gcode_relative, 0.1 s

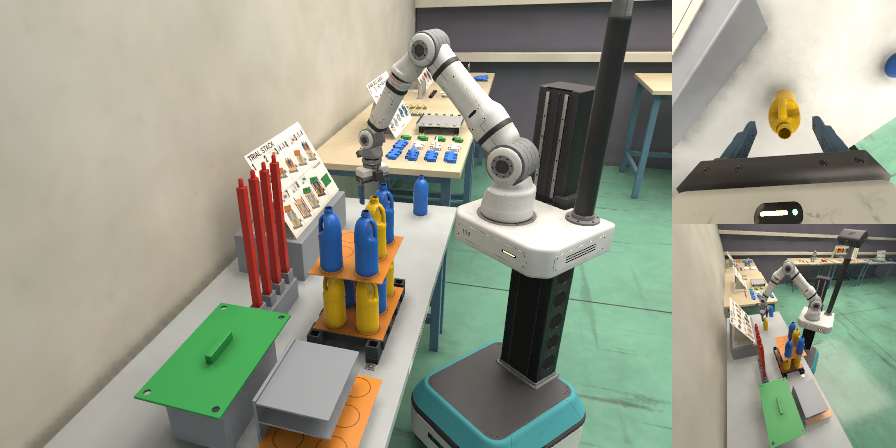R 192 -485 160, 0 0 -100, -100 1 0, 80. Base. Camera 1151 886 868, -45 -78 -43, -85 52 -5

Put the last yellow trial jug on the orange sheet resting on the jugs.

G91 G1 X-0.1 Y-0.2 Z-12.0 A0.1 B0.0 C0.6 S79.9
